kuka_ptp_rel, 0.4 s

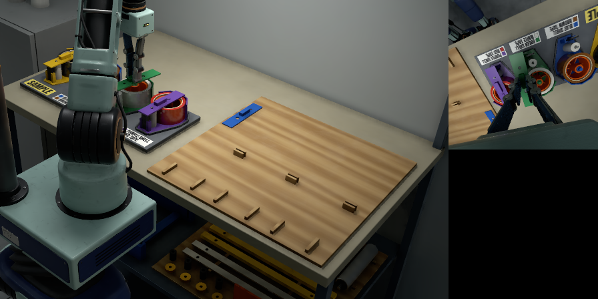R joints -36 32 0 90 1 59 41, 460 311 138, -2 -1 -100, 9 100 -1, 13. Torso joints 353. Base. Camera -630 -768 954, 67 47 -57, 61 -79 7

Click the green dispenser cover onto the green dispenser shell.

PTP_REL {A1 -1.72, A2 5.50, A3 1.10, A4 -5.72, A5 -1.06, A6 0.34, A7 -1.25}
GRIP(0.0)
